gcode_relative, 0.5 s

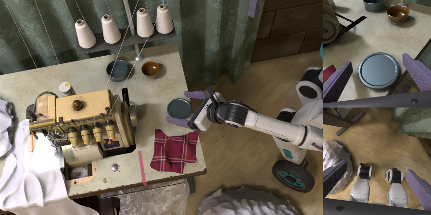R 367 63 239, 0 0 -100, 0 -100 0, 128. L 444 459 24, 81 3 -59, 3 -100 0, 108. Camera 59 939 1174, 33 -34 -88, -81 -58 -8

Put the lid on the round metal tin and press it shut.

T2 G91 G1 X-1.3 Y0.3 Z-6.7 A0.0 B0.0 C0.0 S67.8
